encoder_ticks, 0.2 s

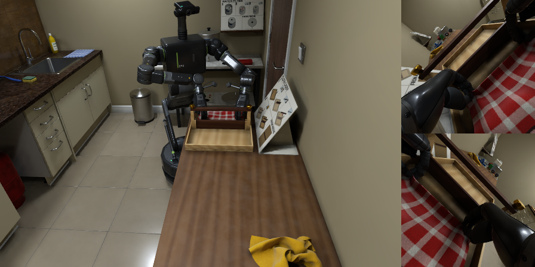R joints 93 21 -103 103 42 -84 102, 528 -39 40, 10 -2 -99, 97 -20 10, 0, tips 17 44 122, 24 56 125, 6 55 124, -10 43 56, -22 42 51. L joints 57 32 -43 84 57 -65 -4, 614 151 37, 9 -6 -99, -79 60 -11, 0, tips 16 -44 122, 24 -57 125, 6 -57 125, -10 -43 56, -22 -42 51. Torso joints 247. Base. Camera 1888 -481 833, -81 25 -54, 32 95 -4
3107,2281,880,3221,2531,1091,3210,0,17,44,122,24,56,125,6,55,124,-10,43,56,-22,42,51,2694,2407,1560,3004,2694,1313,2002,0,16,-44,122,24,-57,125,6,-57,125,-10,-43,56,-22,-42,51,247,0,0,2048

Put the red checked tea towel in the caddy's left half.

3106,2282,879,3220,2528,1092,3211,0,17,53,119,22,48,122,5,50,122,-10,44,56,-21,41,51,2696,2405,1560,3001,2695,1313,2000,0,16,-55,118,22,-50,123,5,-51,122,-10,-43,56,-21,-42,51,247,0,0,2048
